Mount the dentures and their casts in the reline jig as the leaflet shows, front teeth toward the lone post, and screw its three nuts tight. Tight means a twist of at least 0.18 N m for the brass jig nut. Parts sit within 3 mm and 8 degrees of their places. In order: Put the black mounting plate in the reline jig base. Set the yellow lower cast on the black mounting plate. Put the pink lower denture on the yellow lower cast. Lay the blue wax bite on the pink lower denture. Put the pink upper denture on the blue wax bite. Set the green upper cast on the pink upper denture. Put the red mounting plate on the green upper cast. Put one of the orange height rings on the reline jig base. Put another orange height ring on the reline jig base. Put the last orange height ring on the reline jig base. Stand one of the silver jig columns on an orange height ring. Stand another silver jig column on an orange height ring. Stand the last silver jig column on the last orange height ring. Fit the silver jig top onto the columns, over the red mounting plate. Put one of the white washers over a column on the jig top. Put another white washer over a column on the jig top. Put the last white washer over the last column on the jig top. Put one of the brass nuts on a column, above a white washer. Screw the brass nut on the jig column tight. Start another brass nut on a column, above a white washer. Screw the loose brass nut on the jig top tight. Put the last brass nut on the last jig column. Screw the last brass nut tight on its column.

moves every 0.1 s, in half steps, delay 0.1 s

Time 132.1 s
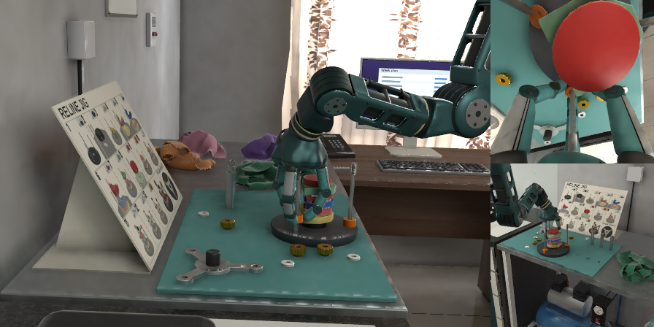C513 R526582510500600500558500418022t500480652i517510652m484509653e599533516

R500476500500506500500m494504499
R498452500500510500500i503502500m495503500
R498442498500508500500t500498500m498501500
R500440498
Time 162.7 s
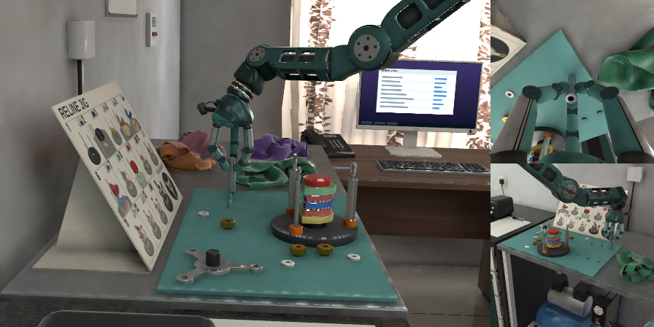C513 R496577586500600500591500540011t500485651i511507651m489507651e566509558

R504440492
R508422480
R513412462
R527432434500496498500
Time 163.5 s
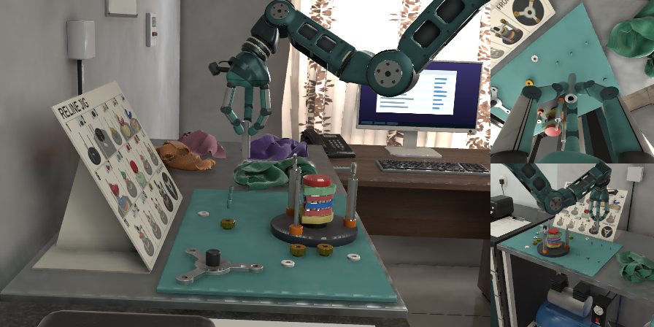C513 R504553564499600501590500544011t500485651i511506651m489506651e574520546

R541472399498490498500i482488488m519487487
R541472399498488498500i482488487m519487486
R541472401500486498500i482487487m519487486
R541472401500486500500i482487487m519487486
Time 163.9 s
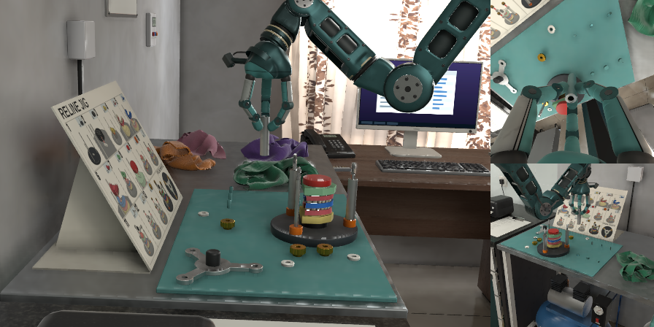C513 R513546543499600501586500551011t500485652i511506651m489506651e580526537

R541472399498484500500i482487488m519487487
R540472397498482498500t500519489i482487487m519487487
R537472401498482498500i482487487m519486487
R533476416498484498500i482487487m518486487
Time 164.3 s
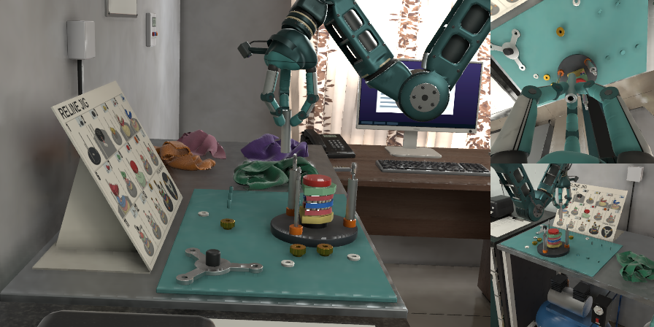C513 R522540521499600501579500561010t500485651i511506651m489506651e583528528

R527480432498486498500i482487488m518486487
R515488460i482487488m518486487
Ri482487488m518486487
Ri482487487m518486487
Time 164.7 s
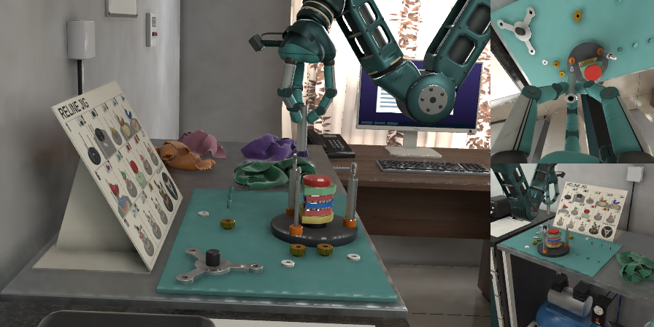C513 R527536509500600500575500567011t500485651i511506651m489506651e584529522

Ri482487487m518486487
R498502502i483486487m518486487
R498518502498500502500i483486487m518486487
R498534502498500504500i483486487m518485487
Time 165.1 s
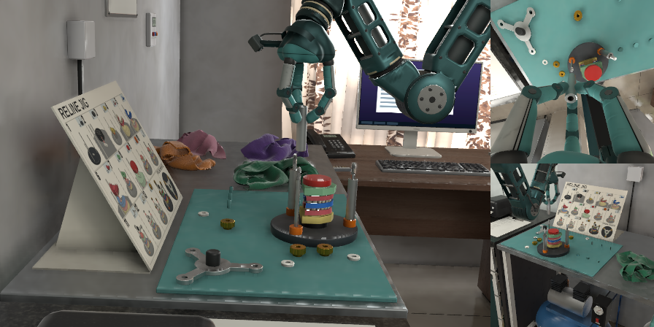C513 R526537510500600500575501567011t500485651i511506651m489506651e583529522

R498536504i483486488m518485487
R500528504i483486488m518485487
R500524502i483486488m518485487
R500520500500500502500i483486488m518485487
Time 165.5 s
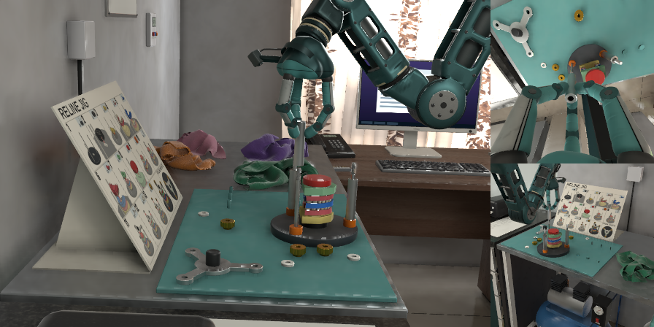C513 R526544510498600499575502567010t500485651i511506651m489506651e589531523

R500512500i483486488m517485487
R500504500i483486487m517485487
Ri483486487m517485487
Ri483486488m517485487
R498504500i483486488m517485487
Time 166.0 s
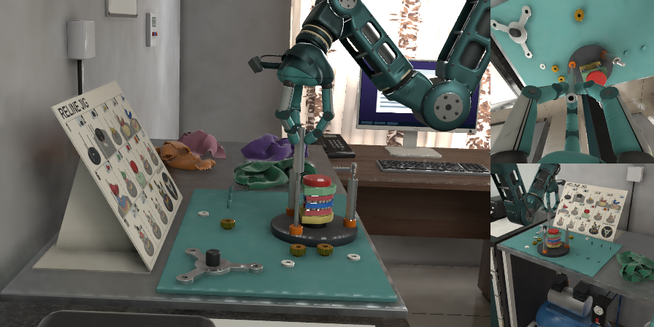C513 R526546510497600499575503567011t500485651i511506651m489506651e591532523

R498528500i484486488m517485488
R500556500i484486488m517485488
R500574500i484486488m517485488
R498578502i484486488m517485488
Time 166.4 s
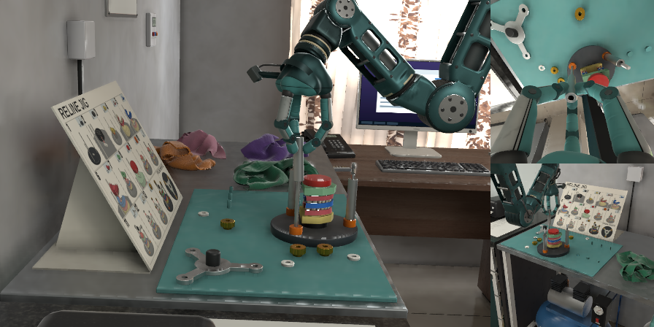C513 R526552510498600499575503567011t500485651i511506651m489506651e595533523

R498574502i484486488m517485488
R498566502i484486488m517484487
R498548502i484486488m517484487
R498528502t500520488i484486488m517484487
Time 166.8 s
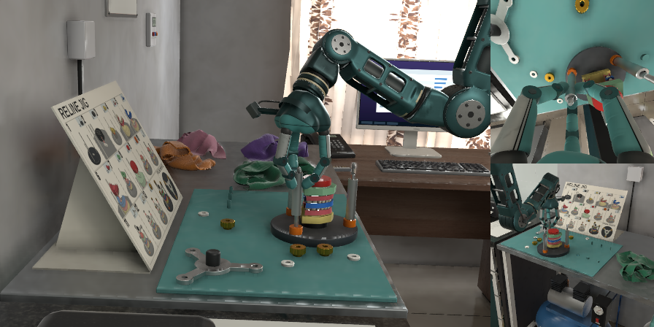C513 R526568510498600499575502567011t500485651i511506651m488507651e602535523

R498512502i485486488m517484487
Rt500519489i485486489m517484488
Ri485486489m517484488
Ri485486489m517484488
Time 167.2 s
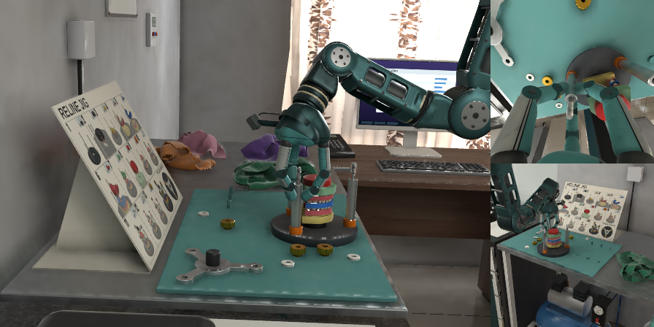C513 R526572510497600499575503567011t500485651i511506651m488507652e604535523

Rt500515492i488490492m513489491
Rt500505498i496496498m505496498
R498500502500502500500t500499500i501500500m499500500
Rt500499500
Rt500499500i502501500m499501500
Rt500498500i502501500m499501500
R500496500t500494499i506504500m494503499
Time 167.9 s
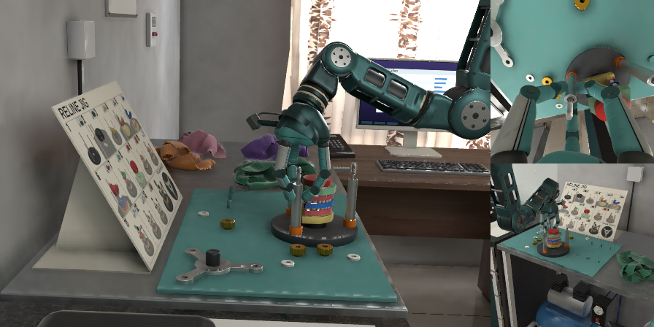C513 R526572510497600499575503566015t500482652i513507651m486508652e604535523

R500476500500506500500t500491500i509505501m490506500
R500454500500510500500t500493501m491505500
R500442500500508500500m495503501
R500436500i503502500
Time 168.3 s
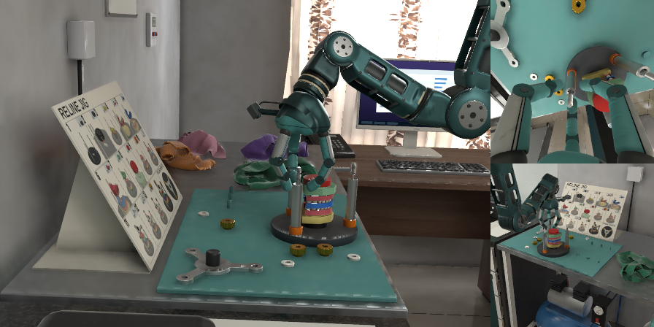C513 R526566510497600499578503562034t500474652i521512652m477513652e602535523

R492424494
R482418484500498498500i501501500
R461444465500496498500
R441482445500496498500
